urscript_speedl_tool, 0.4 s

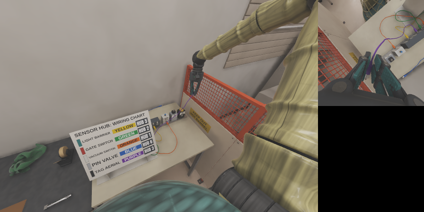R 257 432 660, 1 98 -21, -85 11 51, 13. Base. Camera 1675, 0 65 76, 100 0 0

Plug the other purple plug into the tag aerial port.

speedl(in_tool([0.042, -0.110, 0.197, 0.05, -0.01, -0.87]), a=5)
rq_move(255)
set_base([0.000, 0.000, 0.000])
